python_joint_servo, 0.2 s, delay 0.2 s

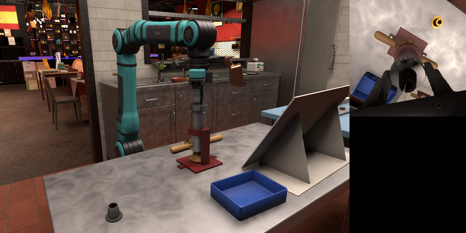R joints 2 0 95 0 85 -41, 662 -26 206, 0 -1 -100, -62 79 0, 59. Base. Camera 1229 -555 380, -77 58 -26, 61 79 -1
arm.servo_j([0.042, 0.006, 1.650, -0.005, 1.482, -0.708])
arm.gripper.move(0.059)
base.move(0.000, 0.000, 0.000)

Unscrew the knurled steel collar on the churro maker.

arm.servo_j([0.041, 0.005, 1.648, -0.003, 1.483, -1.626])
arm.gripper.move(0.049)
